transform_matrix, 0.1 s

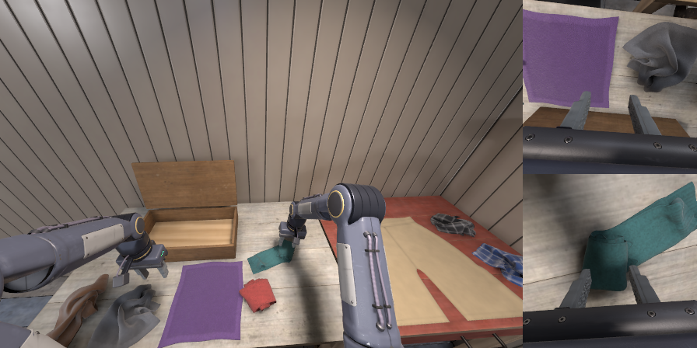R 541 -164 73, 2 15 -99, 11 98 15, 51. L 368 310 221, 0 -1 -100, 0 100 -1, 51. Base. Camera 61 -6 796, 83 -6 -56, -8 -100 0
right matrix: -0.994 0.109 0.016 0.541 0.110 0.983 0.148 -0.164 0.000 0.149 -0.989 0.073; gripper: 0.051
left matrix: -1.000 0.004 0.004 0.368 0.004 1.000 -0.007 0.310 -0.004 -0.007 -1.000 0.221; gripper: 0.051
base: 0.000 0.000 0.000

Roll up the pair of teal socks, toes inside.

right matrix: -0.983 0.184 0.029 0.540 0.186 0.969 0.163 -0.175 0.002 0.166 -0.986 0.062; gripper: 0.060
left matrix: -1.000 0.004 0.004 0.368 0.004 1.000 -0.006 0.310 -0.004 -0.006 -1.000 0.221
